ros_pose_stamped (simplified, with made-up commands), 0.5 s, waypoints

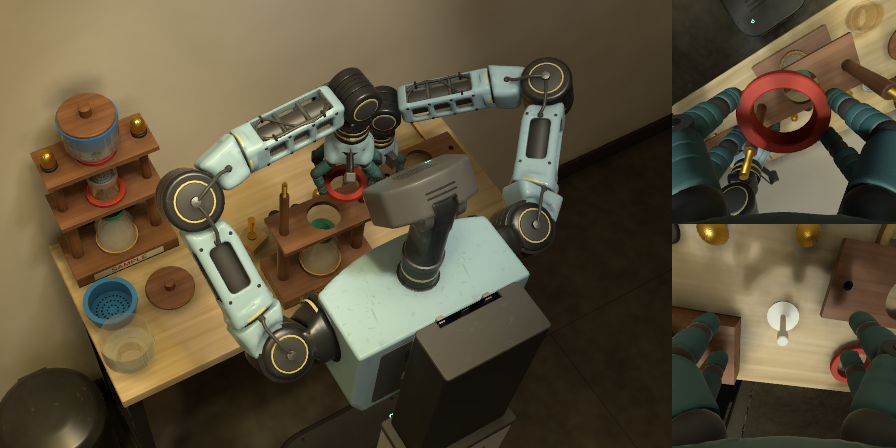R 427 -176 106, 0 0 -100, 17 -99 0, 102, tips 18 -59 131, 19 59 131, -19 59 131, -19 -59 131. L 300 -17 351, -1 1 -100, 50 86 0, 63, tips 19 39 131, 19 -40 131, -19 -40 131, -19 39 131. Camera -500 546 1671, 46 -32 -83, -50 -87 6
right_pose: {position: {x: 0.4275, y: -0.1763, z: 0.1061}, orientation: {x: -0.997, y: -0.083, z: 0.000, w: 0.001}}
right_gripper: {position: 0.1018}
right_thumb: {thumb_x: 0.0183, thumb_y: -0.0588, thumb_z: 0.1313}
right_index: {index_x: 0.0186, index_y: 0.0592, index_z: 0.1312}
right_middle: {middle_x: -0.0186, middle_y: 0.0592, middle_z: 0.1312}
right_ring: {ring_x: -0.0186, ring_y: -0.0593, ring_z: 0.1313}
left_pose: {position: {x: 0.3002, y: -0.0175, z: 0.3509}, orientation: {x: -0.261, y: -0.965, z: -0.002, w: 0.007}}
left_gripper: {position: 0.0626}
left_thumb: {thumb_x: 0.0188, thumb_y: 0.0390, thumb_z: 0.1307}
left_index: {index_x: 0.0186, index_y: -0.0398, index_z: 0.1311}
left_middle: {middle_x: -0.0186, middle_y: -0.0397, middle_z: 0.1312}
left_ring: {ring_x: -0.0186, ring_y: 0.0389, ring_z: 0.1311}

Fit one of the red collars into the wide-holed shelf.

right_pose: {position: {x: 0.4275, y: -0.1760, z: 0.1061}, orientation: {x: -0.997, y: -0.083, z: 0.001, w: 0.001}}
right_gripper: {position: 0.1019}
right_index: {index_x: 0.0186, index_y: 0.0595, index_z: 0.1312}
right_middle: {middle_x: -0.0186, middle_y: 0.0595, middle_z: 0.1312}
right_ring: {ring_x: -0.0186, ring_y: -0.0592, ring_z: 0.1314}
left_pose: {position: {x: 0.3422, y: -0.0066, z: 0.2344}, orientation: {x: -0.337, y: -0.942, z: 0.003, w: 0.004}}
left_gripper: {position: 0.0480}
left_thumb: {thumb_x: 0.0182, thumb_y: 0.0270, thumb_z: 0.1297}
left_index: {index_x: 0.0196, index_y: -0.0178, index_z: 0.1281}
left_middle: {middle_x: -0.0176, middle_y: -0.0196, middle_z: 0.1283}
left_ring: {ring_x: -0.0176, ring_y: 0.0189, ring_z: 0.1281}
